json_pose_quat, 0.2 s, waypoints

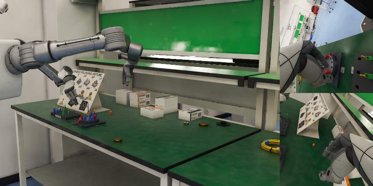R 661 -395 242, -5 8 -100, 75 66 2, 40, tips 14 23 134, 26 79 135, 7 79 135, -11 43 71. L 564 -83 106, 16 -47 -87, 87 48 -10, 10, tips 15 -32 134, 17 -70 135, 7 -47 80, -11 -43 71. Base. Camera -944 -1373 515, 86 47 -18, 48 -88 0
{"right": {"position": [0.661, -0.395, 0.242], "rotation": [0.038, -0.409, -0.911, -0.028], "gripper": 0.040, "thumb": [0.014, 0.023, 0.134], "index": [0.026, 0.079, 0.135], "middle": [0.007, 0.079, 0.135], "ring": [-0.011, 0.043, 0.071]}, "left": {"position": [0.564, -0.083, 0.106], "rotation": [0.193, 0.483, 0.837, -0.170], "gripper": 0.010, "thumb": [0.015, -0.032, 0.134], "index": [0.017, -0.070, 0.135], "middle": [0.007, -0.047, 0.080], "ring": [-0.011, -0.043, 0.071]}, "base": [0.000, 0.000, 0.000]}

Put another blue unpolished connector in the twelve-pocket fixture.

{"right": {"position": [0.661, -0.396, 0.242], "thumb": [0.014, 0.022, 0.133], "middle": [0.007, 0.078, 0.135]}, "left": {"position": [0.563, -0.036, 0.104], "rotation": [0.205, 0.409, 0.876, -0.155], "thumb": [0.016, -0.032, 0.134], "index": [0.016, -0.070, 0.135], "ring": [-0.011, -0.044, 0.071]}}
